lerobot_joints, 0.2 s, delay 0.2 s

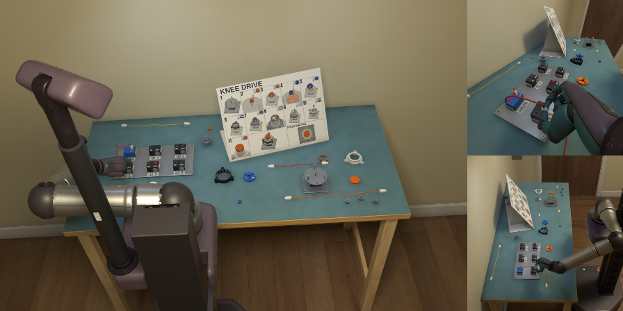R joints -91 82 -57 89 14 43 148, 494 291 65, 59 5 -80, 13 -99 3, 0, tips 18 36 106, 19 55 108, 7 45 63, -10 43 56, -22 41 51. Torso joints 794. Base. Camera -791 -227 1429, 69 4 -72, -1 -100 -7
{"j1.pos": -91.4, "j2.pos": 82.1, "j3.pos": -57.1, "j4.pos": 88.5, "j5.pos": 13.8, "j6.pos": 43.3, "j7.pos": 148.2, "grip.pos": 0, "thumb_x.pos": 18.1, "thumb_y.pos": 36.1, "thumb_z.pos": 106.1, "index_x.pos": 18.9, "index_y.pos": 54.9, "index_z.pos": 108.5, "middle_x.pos": 6.7, "middle_y.pos": 44.7, "middle_z.pos": 62.8, "ring_x.pos": -10.1, "ring_y.pos": 43.2, "ring_z.pos": 55.7, "little_x.pos": -21.9, "little_y.pos": 41.4, "little_z.pos": 50.9, "t1.pos": 793.5, "forward.pos": 0.0, "left.pos": 0.0, "turn_left.pos": 0.0}

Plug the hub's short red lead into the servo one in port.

{"j1.pos": -91.4, "j2.pos": 87.6, "j3.pos": -58.7, "j4.pos": 82.7, "j5.pos": 16.1, "j6.pos": 51.1, "j7.pos": 157.6, "grip.pos": 0, "thumb_x.pos": 19.0, "thumb_y.pos": 41.1, "thumb_z.pos": 104.0, "index_x.pos": 19.8, "index_y.pos": 49.9, "index_z.pos": 105.4, "middle_x.pos": 6.7, "middle_y.pos": 44.8, "middle_z.pos": 62.8, "ring_x.pos": -10.2, "ring_y.pos": 43.5, "ring_z.pos": 55.5, "little_x.pos": -21.5, "little_y.pos": 41.4, "little_z.pos": 50.9, "t1.pos": 793.6, "forward.pos": 0.2, "left.pos": -0.2, "turn_left.pos": 0.0}
